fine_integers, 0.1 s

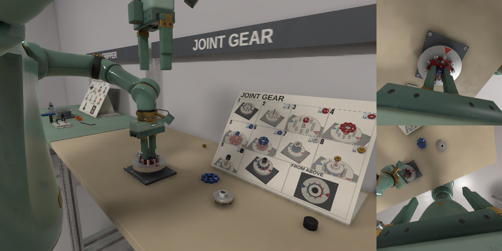R 358 -36 351, 0 0 -100, 0 -100 0, 110. L 413 176 63, 0 0 -100, -95 -33 0, 19. Base. Camera 180 -487 338, 49 84 -24, 86 -50 0
35803,-3620,35090,-31416,-7,22,11000,41259,17617,6254,25587,-18227,23,1866,0,0,0

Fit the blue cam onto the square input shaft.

35810,-3613,35090,-31416,-7,16,11000,41236,17551,6207,25592,-18221,6,3366,1,8,0
